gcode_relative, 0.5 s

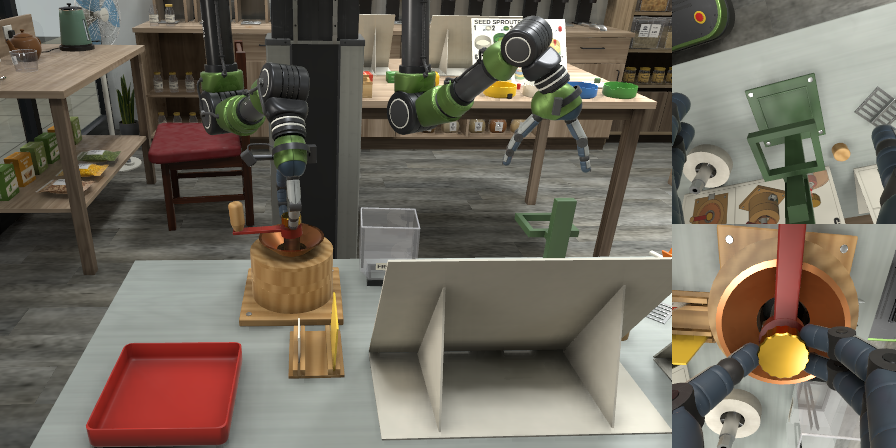R 458 -57 919, 0 0 -100, -99 -15 0, 27, tips 0 -24 145, 12 20 146, -12 20 146. L 365 448 990, 0 0 -100, 36 93 0, 126, tips 0 75 145, 12 -74 147, -12 -74 147. Base. Camera 1419 -37 1356, -90 6 -43, 6 100 1

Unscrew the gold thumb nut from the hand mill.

T1 G91 G1 X0.0 Y0.0 Z-0.6 A0.0 B0.0 C0.0 S31.9
T1 M100 (thumb) 0.0 -17.7 4.8
T1 M100 (index) 0.0 14.6 3.9
T1 M100 (middle) 0.0 14.4 4.0
T2 G91 G1 X0.0 Y-0.3 Z0.1
